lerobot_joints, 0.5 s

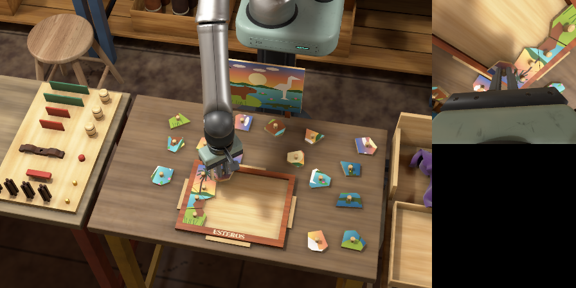R joints 20 51 24 91 -27 44 -26, 611 -38 44, 0 0 -100, 67 -75 0, 11. Torso joints 588. Base. Camera 1502 222 1480, -55 -17 -81, -22 97 -5
{"j1.pos": 20.0, "j2.pos": 50.6, "j3.pos": 23.8, "j4.pos": 91.0, "j5.pos": -26.8, "j6.pos": 44.3, "j7.pos": -26.3, "grip.pos": 10, "t1.pos": 587.5, "forward.pos": 0.0, "left.pos": 0.0, "turn_left.pos": 0.0}

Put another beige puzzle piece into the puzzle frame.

{"j1.pos": 19.8, "j2.pos": 51.2, "j3.pos": 23.5, "j4.pos": 90.9, "j5.pos": -26.9, "j6.pos": 43.6, "j7.pos": -26.1, "grip.pos": 8, "t1.pos": 587.5, "forward.pos": 0.0, "left.pos": 0.2, "turn_left.pos": 0.0}
